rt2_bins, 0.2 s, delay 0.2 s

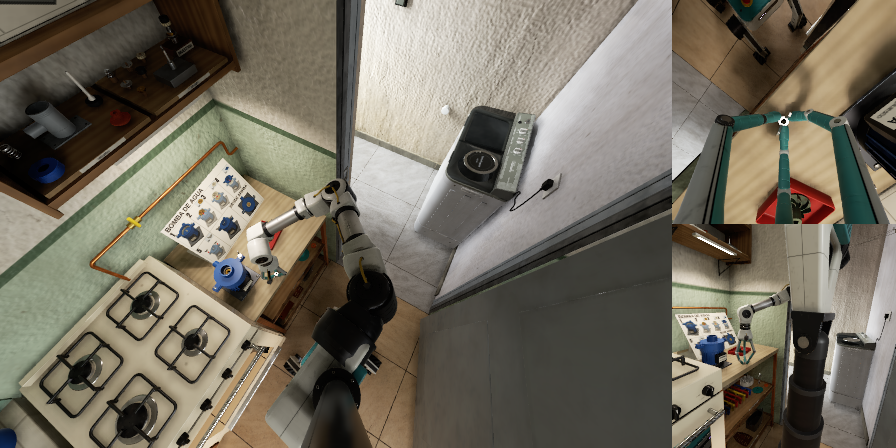R 446 -148 813, 0 0 -100, 93 36 0, 12, tips 0 -12 199, 10 7 199, -12 7 199. Base. Camera 17 -58 1985, 28 -36 -89, -78 -62 0

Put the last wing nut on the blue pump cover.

0 128 127 137 128 128 128 255 128 128 128 128 128 128 128 128 128 128 128 128
